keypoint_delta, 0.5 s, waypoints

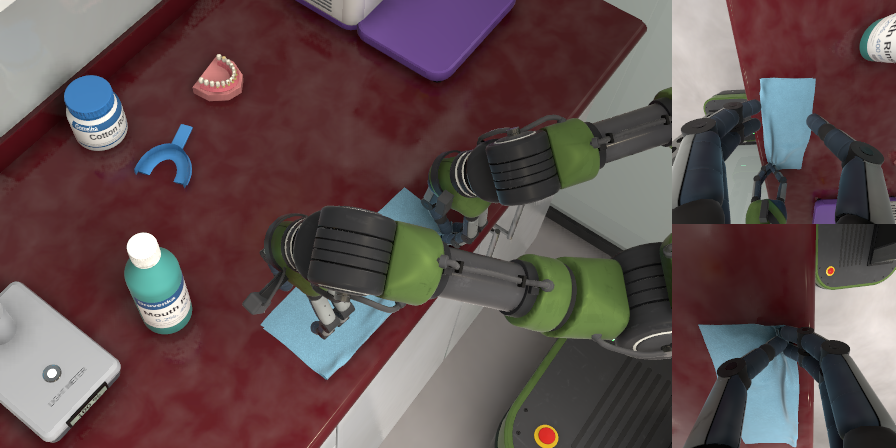R 169 1083 611, 0 100 0, 78 0 -63, 0, tips 0 -5 146, 12 5 147, -12 5 147. L -29 954 439, 0 100 1, -70 -1 72, 50, tips 0 34 145, 12 -33 146, -12 -33 147. Camera 1104, 1 87 49, 100 -1 0

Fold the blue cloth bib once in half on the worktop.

R521491481467492526474500521t500516492i500488494m500487494 L500500500497500503503500497t500500500i500500500m500500500
